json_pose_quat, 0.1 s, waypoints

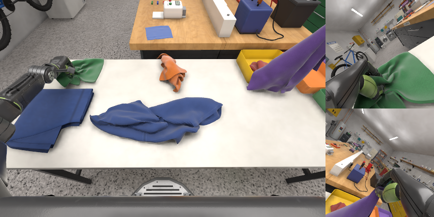R 573 -575 406, 56 -8 -82, 82 -12 57, 0, tips 16 43 123, 21 57 125, 5 58 125, -12 53 122, -28 55 109. L 704 496 39, 45 6 -89, -88 -14 -45, 8, tips 15 -30 123, 20 -48 124, 4 -58 124, -13 -61 121, -28 -49 109. Base. Head 0 55. Camera 94 -1 540, 57 0 -82, 0 -100 0
{"right": {"position": [0.573, -0.575, 0.406], "rotation": [0.225, 0.722, 0.625, 0.194], "gripper": 0.000, "thumb": [0.016, 0.043, 0.123], "index": [0.021, 0.057, 0.125], "middle": [0.005, 0.058, 0.125], "ring": [-0.012, 0.053, 0.122], "little": [-0.028, 0.055, 0.109]}, "left": {"position": [0.704, 0.496, 0.039], "rotation": [0.175, -0.738, 0.633, -0.154], "gripper": 0.008, "thumb": [0.015, -0.030, 0.123], "index": [0.020, -0.048, 0.124], "middle": [0.004, -0.058, 0.124], "ring": [-0.013, -0.061, 0.121], "little": [-0.028, -0.049, 0.109]}, "base": [0.000, 0.000, 0.000], "head": [-0.001, 0.960]}

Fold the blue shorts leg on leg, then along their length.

{"right": {"position": [0.566, -0.616, 0.407], "rotation": [0.218, 0.709, 0.642, 0.195], "gripper": 0.001, "thumb": [0.016, 0.048, 0.121], "index": [0.021, 0.052, 0.123], "middle": [0.004, 0.057, 0.124]}, "left": {"position": [0.705, 0.515, 0.038], "rotation": [0.179, -0.743, 0.626, -0.155], "gripper": 0.001, "thumb": [0.016, -0.037, 0.121], "index": [0.020, -0.041, 0.121], "middle": [0.004, -0.057, 0.124], "ring": [-0.013, -0.060, 0.121], "little": [-0.027, -0.049, 0.109]}, "head": [0.002, 0.951]}
